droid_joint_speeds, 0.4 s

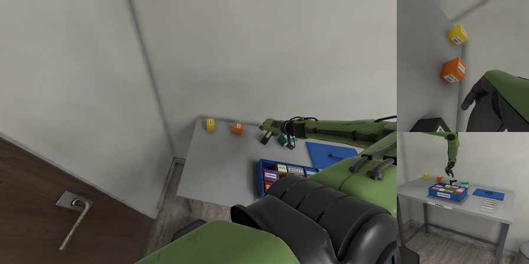R joints -45 86 84 3 47, 397 -586 105, 22 -41 -88, 88 48 0, 29, tips 15 16 124, 15 76 125, 6 43 74, -10 40 65. Torso joints 800. Base. Head -25 52. Camera 118 -33 728, 56 -26 -79, -42 -91 0

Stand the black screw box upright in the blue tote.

[0.04, -0.06, -0.09, -0.06, 0.01, 0.69, 0.000, 0.000, 0.000, 0.000, 0.000, 0.000, 0.000, 0.000, 0.000, 0.000, 0.000, 0.000, 0.000, 0.000, 0.000, 0.000, 0.00, 0.00]
